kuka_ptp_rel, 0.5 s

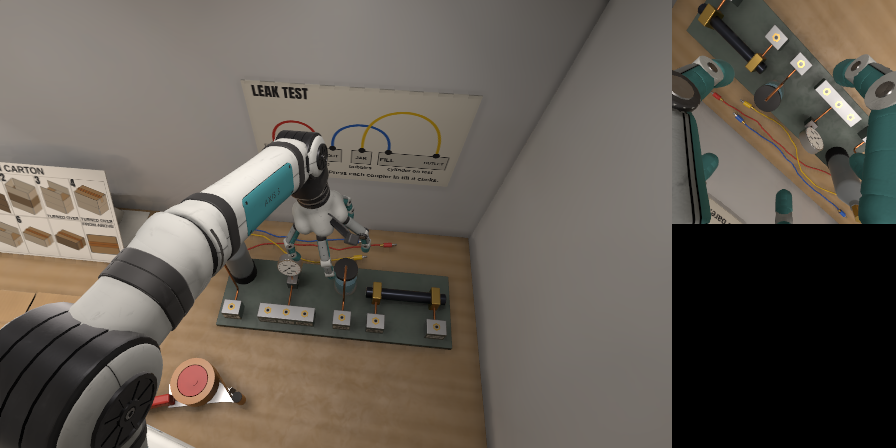R joints 0 18 98 -12 64 -91, 593 -44 374, 1 -18 -98, -11 98 -18, 131, tips 0 -74 146, 70 -23 147, 43 59 147, -43 59 147, -70 -23 147. Torso joints 755. Base. Camera 235 -199 1069, 49 19 -85, 37 -93 0

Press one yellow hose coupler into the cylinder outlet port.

PTP_REL {A1 -4.43, A2 9.01, A3 -6.42, A4 -8.66, A5 -1.40, A6 4.68}
GRIP(106.0)
SET_thumb({thumb_x 0.0, thumb_y 10.4, thumb_z 0.1})
SET_index({index_x -10.2, index_y 3.6, index_z 0.3})
SET_middle({middle_x -6.3, middle_y -8.8, middle_z 0.2})
SET_ring({ring_x 6.3, ring_y -8.8, ring_z 0.2})
SET_little({little_x 10.2, little_y 3.6, little_z 0.3})
